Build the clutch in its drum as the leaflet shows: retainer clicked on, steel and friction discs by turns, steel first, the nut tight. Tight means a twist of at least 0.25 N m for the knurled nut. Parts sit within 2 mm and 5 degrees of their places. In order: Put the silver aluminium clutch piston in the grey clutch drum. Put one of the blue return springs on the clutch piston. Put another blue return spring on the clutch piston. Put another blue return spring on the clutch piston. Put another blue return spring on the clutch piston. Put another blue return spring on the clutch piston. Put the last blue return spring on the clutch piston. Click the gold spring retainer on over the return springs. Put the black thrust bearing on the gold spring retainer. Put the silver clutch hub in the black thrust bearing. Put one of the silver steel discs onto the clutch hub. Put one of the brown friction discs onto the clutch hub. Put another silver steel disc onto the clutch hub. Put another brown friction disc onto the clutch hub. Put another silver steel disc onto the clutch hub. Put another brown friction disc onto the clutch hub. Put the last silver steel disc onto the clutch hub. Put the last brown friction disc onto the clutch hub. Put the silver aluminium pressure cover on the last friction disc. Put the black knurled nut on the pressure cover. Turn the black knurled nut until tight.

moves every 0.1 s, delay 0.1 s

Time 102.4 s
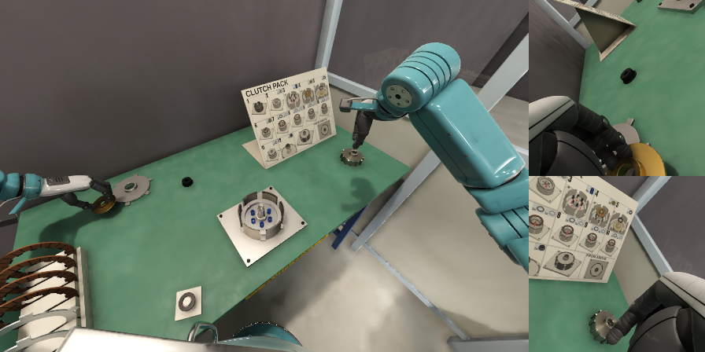C547 R560574350502600504528496596009t515530625i515563626m506544574e599564282 L374621338508599512427514433027t515475624i525433626m506433625e370563252

L556488512500503500500e501498505
L557488507500502500500
L557488503500502500500
L557488500499502500500
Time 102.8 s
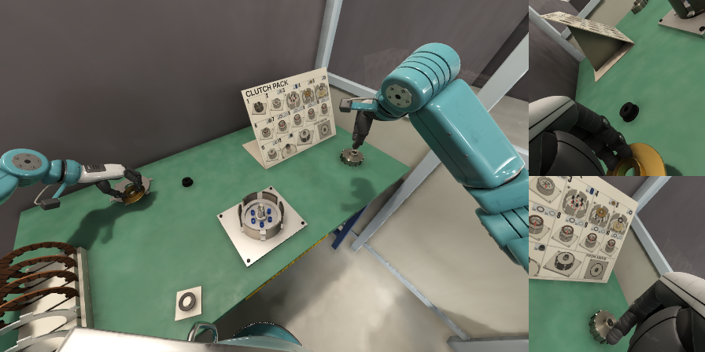C547 R560574350502600504528495596009t515530625i515563626m506544574e600564283 L397617344507599512425513435027t515475624i525433626m506433625e370563255

L558489497499502501500
L558490495499502501500
L558491493499502500500
L557491492498502500500
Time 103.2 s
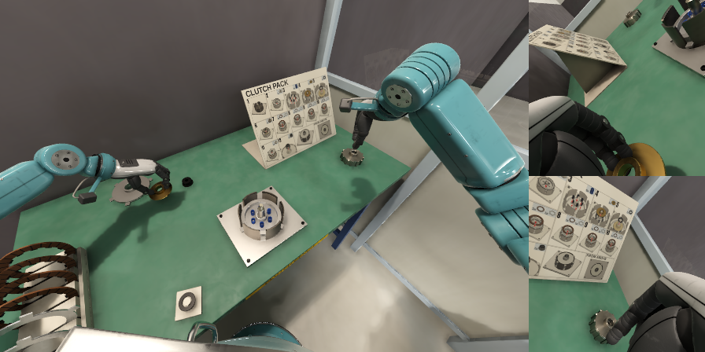C547 R560574350502600504528496596009t515530625i515563626m506544574e599564282 L421612343505599510423511437027t515475624i525433626m506433625e372565258

L557492491498502501500
L557492490498502501500t502490497m500504498
L557493489498502501500
L557493488
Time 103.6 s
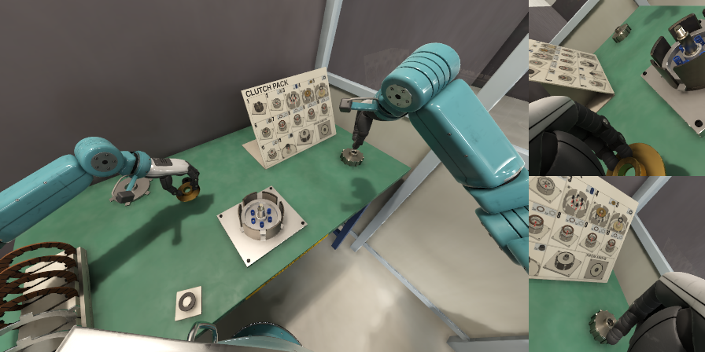C547 R560574350502600504528496596009t515530625i515563626m506544574e599564282 L445609339504600507421508439027t515475624i525433626m506433625e379572266

L557494487498502501500
L557494486498502501500
L557495486498502501500
L557496486498502501500
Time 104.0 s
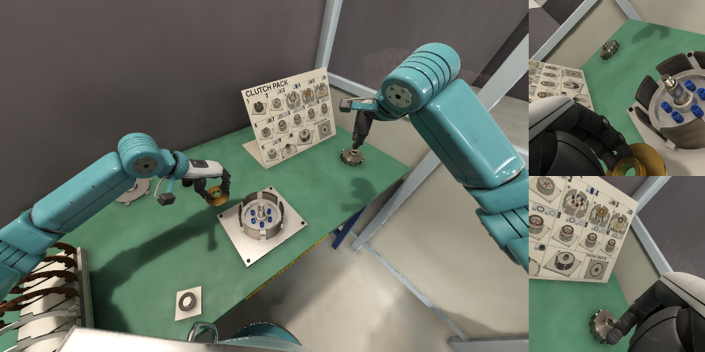C547 R560574350502600504528496596009t515530625i515563626m506544574e600564282 L469607333502600504419504441027t516475624i525433626m506433625e392580277

L556496486498502501500
L550496488498501501500
L539497490498501501500
L525499493
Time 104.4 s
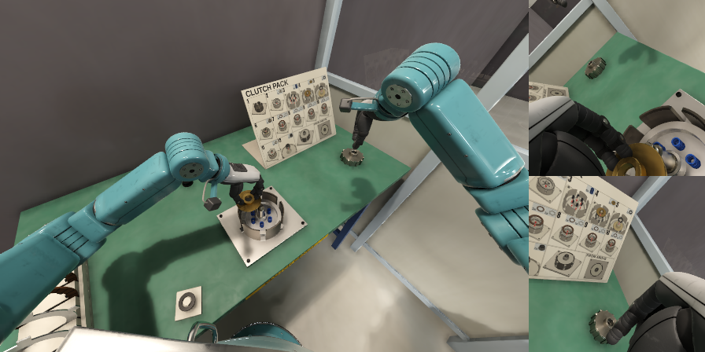C547 R560574350502600504528496596009t515530625i515563626m506544574e599564282 L491605327501600501418501443027t516475624i525433626m506433625e410585287

L511499497
hold
hold
hold
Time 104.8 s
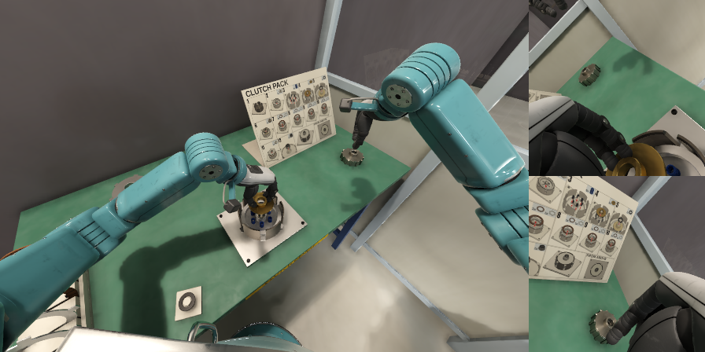C547 R560574350502600504528496596009t515530625i515563626m506544574e600564282 L498605325500600500418500443027t516475624i525433626m506433625e416586290

L499508500500500498500
L499516500500500497500
L499518500
L499516500
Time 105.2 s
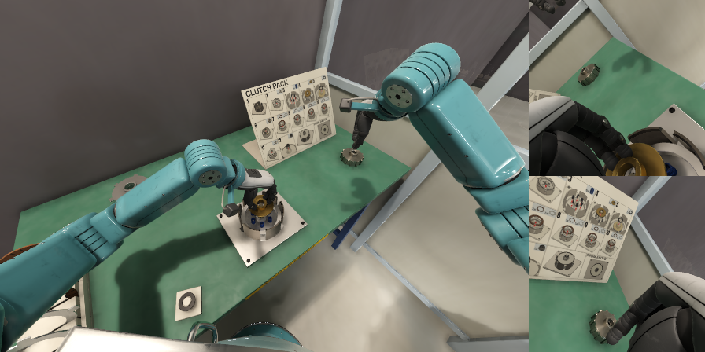C547 R560574350502600504528496596009t515530625i515563626m506544574e600564282 L498609325503600500418502443027t516475624i525433626m506433625e414588288

L500513500
L500510500
L500506500
hold
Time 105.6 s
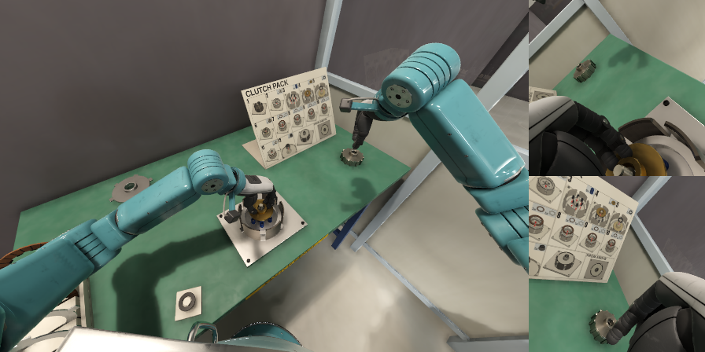C547 R560574350502600504528496596009t515530625i515563626m506544574e600564282 L498614326503600500418502443027t516475624i525433626m506433625e413590285

hold
hold
L500507500
L500515500
L500516500
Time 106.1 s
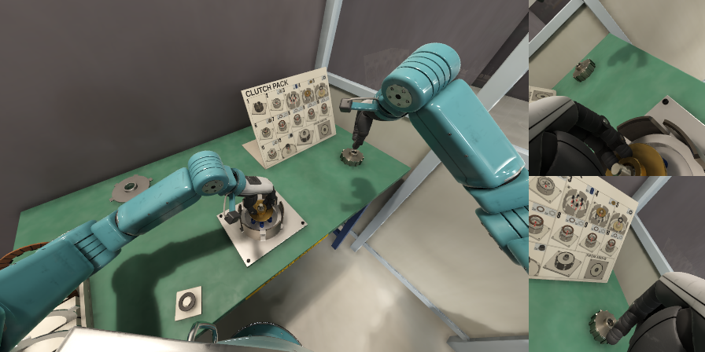C547 R560574350502600504528496596009t515530625i515563626m506544574e599564282 L498615326503600500418502443027t516475624i525433626m506433625e413590285

L500512500
L500510500
L500509500
L500513500
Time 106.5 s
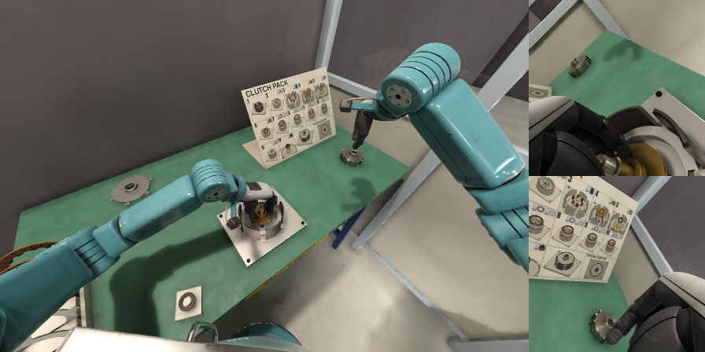C547 R560574350502600504528495596009t515530625i515563626m506544574e600564283 L498620326503600500418503443027t516475624i525433626m506433624e413592283

L500515500
L499515499
hold
hold
L499511499
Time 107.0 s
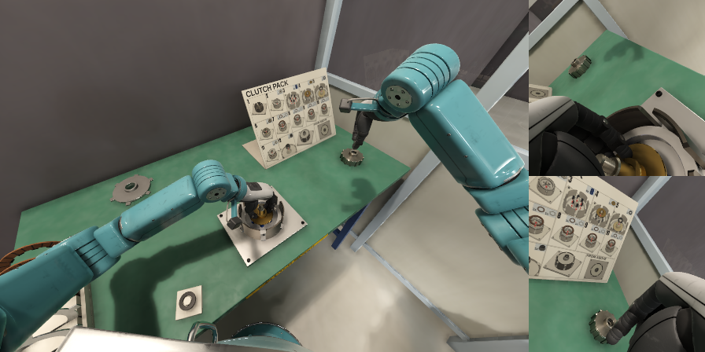C547 R560574350502600504528495596009t515530625i515563626m506544574e600564283 L498621326503600501418503443027t515476623i524434625m506434624e413592283

L499506499
L499502499
L499498499
hold
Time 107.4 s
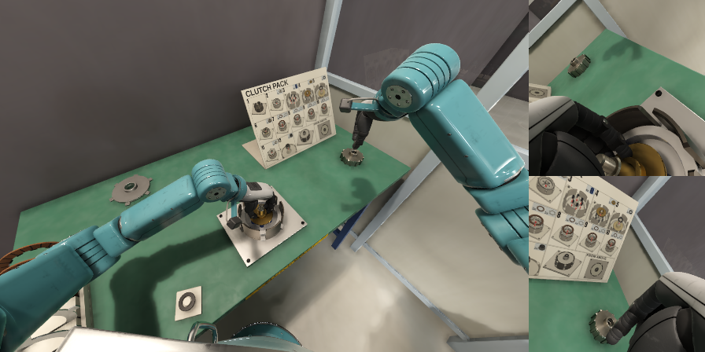C547 R560574350502600504528496596009t515530625i515563626m506544574e600564282 L498620326503600500418502443027t515476623i525434626m506433624e413592283

L500498500
hold
Lt500490499i498507498
hold
Lt500495499i499503499m500502499
Lt500500499i501500500m500501500
Lt500501499i501499500m500499500
Lt500501500i500499500m500498500
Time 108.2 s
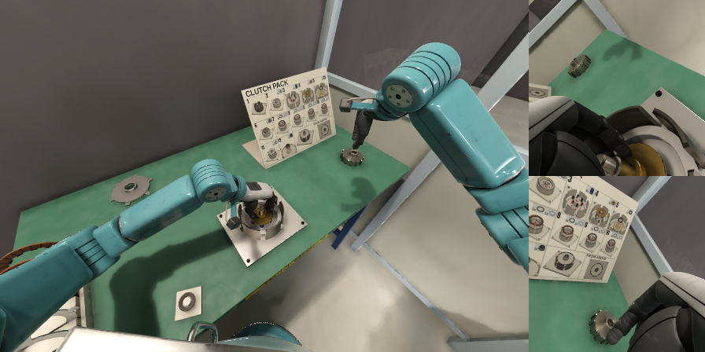C547 R560574350502600504528496596009t515530625i515563626m506544574e599564282 L498620326503600500418502443029t515476624i524432626m506432625e413592283

Lt500502500i500498500m500497500
Lt501503500i500497500m500497500
Lt500505500i500493500m500495500
Lt500503500
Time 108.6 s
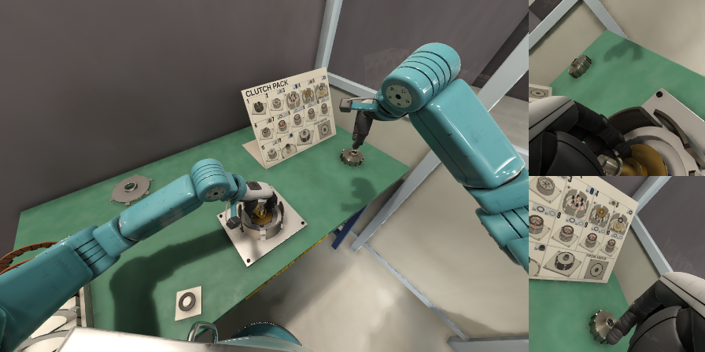C547 R560574350502600504528496596009t515530625i515563626m506544574e599564282 L498620326503600500418502443034t515478624i525430626m506429625e413592283

hold
Li499499499
L500495500
L500485500t500500501
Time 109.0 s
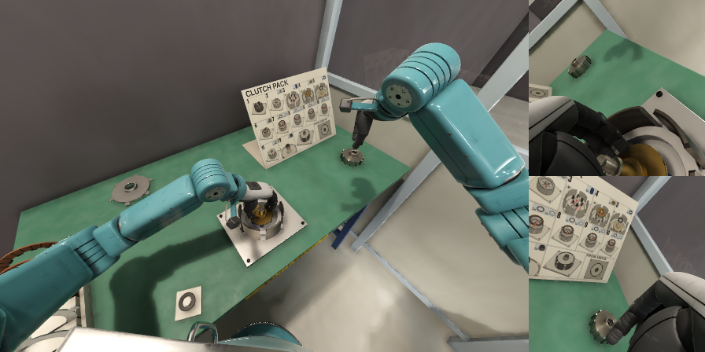C547 R560574350502600504528496596009t515530625i515563626m506544574e599564282 L498620326503600500418502443041t515481624i524424626m506425625e413592283

L497475499m500499500
L490467499
L477469499499501500500
L463480497499502500500
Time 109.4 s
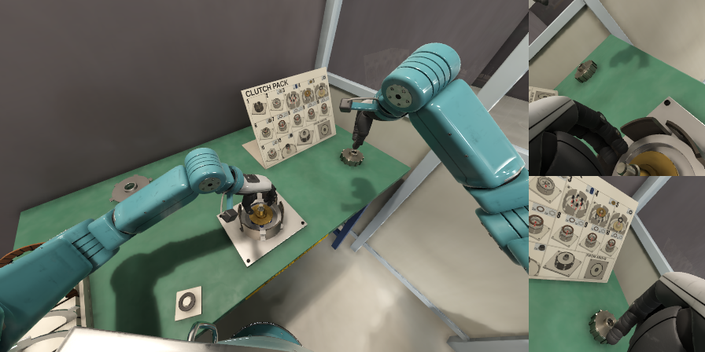C547 R560574350501600504528496596009t515530625i515563626m506544574e599564282 L496611325503600500418503443042t515481625i524424625m507425625e412589286

L453492496499504501500
L449498495499504501500
L449500495499505500500
L450502495499505500500
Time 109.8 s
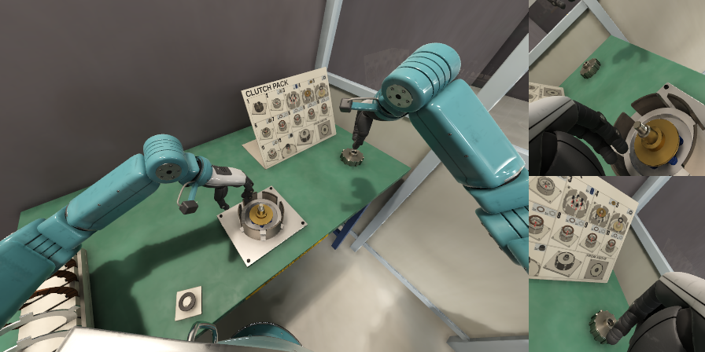C547 R560574350501600504528496596009t515530625i515563626m506544574e600564282 L478605324502600499415501447042t515481625i524424625m507425625e397582281

L450503495500506501500
L451504494500507502500
L458503495501507501500
L468502496501505501500
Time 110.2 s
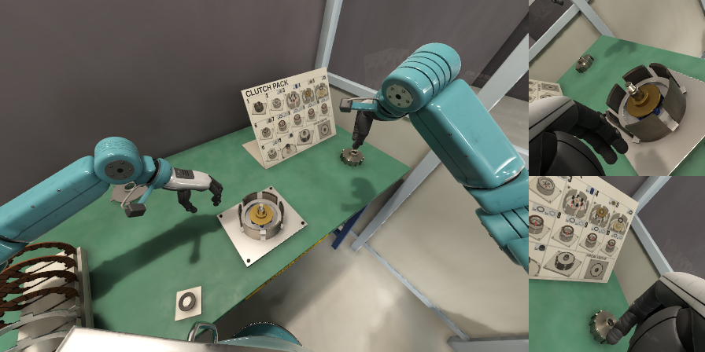C547 R560574350501600504528496596009t515530625i515563626m506544574e600564282 L457606322501600499411501455042t515481625i524424625m506425625e380573269

L480502497500503501500
hold
L498500500
L500500500
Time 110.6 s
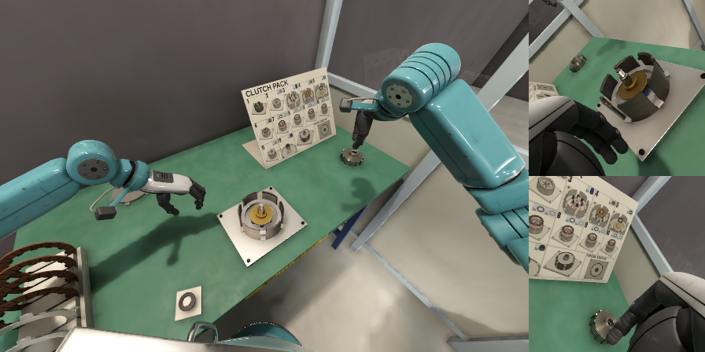C547 R560574350501600504528496596009t515530625i515563626m506544574e600564282 L448607321501600500409501459042t515481625i524424625m507425625e375567263

hold
hold
B500497506
B499493517
B499488530
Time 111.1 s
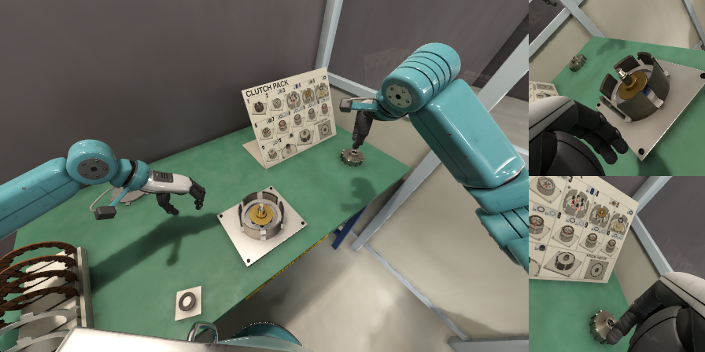C547 R560574350502600504528496596009t515530625i515563626m506544574e600564282 L448607321500600500409500459042t515481625i524424625m507425625e375567263

B499483542
B499478552
B499475560
B499472567
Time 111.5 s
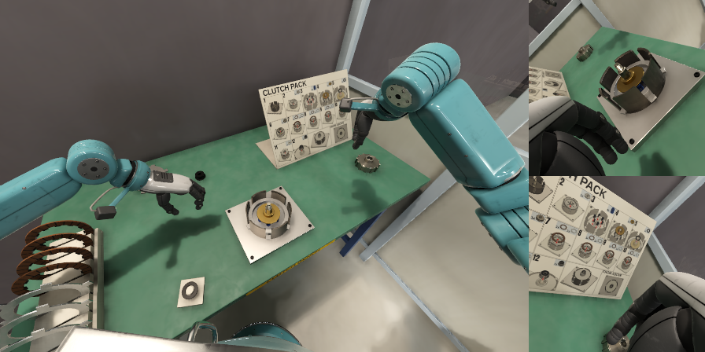C547 R560574350502600504528496596009t515530625i515563626m506544574e600564282 L448607321500600500409500459042t515481625i524424625m507425625e375567263

B499470572
B499469575
B499468576
B499469576
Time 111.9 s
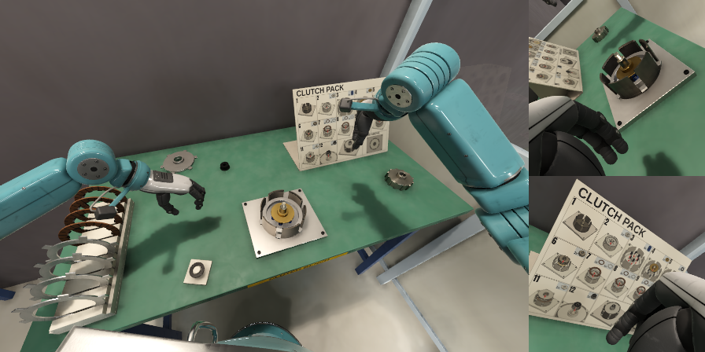C547 R560574350502600504528496596009t515530625i515563626m506544574e599564283 L448607321500600500409500459042t515481625i524424625m507425625e375567263

B500470572
B500472567
B499475560
B499479551
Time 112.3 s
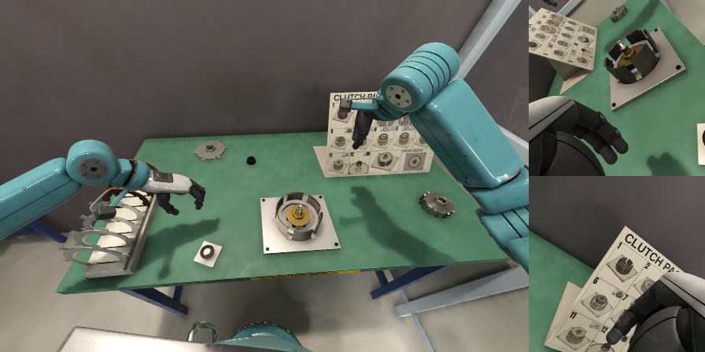C547 R560574350502600504528496596009t515530625i515563626m506544574e599564283 L448607321500600500409500459042t515481625i524424625m507425625e375567263

B499484541
B499488530
B499493517
hold
